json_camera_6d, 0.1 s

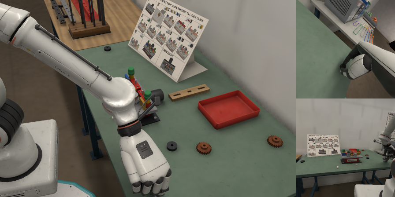R 14 258 818, 0 77 64, 55 53 -64, 8, tips 21 45 176, 22 86 178, 9 64 89, -15 60 80, -31 60 72. Base. Camera 755, 0 -77 -64
{"arm": {"position": [0.014, 0.258, 0.818], "rotation": [0.836, -0.348, 0.424, 0.549, 0.532, -0.645], "gripper": 0.008, "thumb": [0.021, 0.045, 0.176], "index": [0.022, 0.086, 0.178], "middle": [0.009, 0.064, 0.089], "ring": [-0.015, 0.060, 0.080], "little": [-0.031, 0.060, 0.072]}, "base": [0.000, 0.000, 0.000]}

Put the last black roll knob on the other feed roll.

{"arm": {"position": [0.013, 0.255, 0.818], "rotation": [0.831, -0.352, 0.430, 0.556, 0.529, -0.641], "gripper": 0.000, "thumb": [0.023, 0.061, 0.172], "index": [0.025, 0.069, 0.173], "middle": [0.009, 0.063, 0.089], "ring": [-0.014, 0.060, 0.080], "little": [-0.030, 0.059, 0.073]}, "base": [0.000, 0.000, 0.000]}
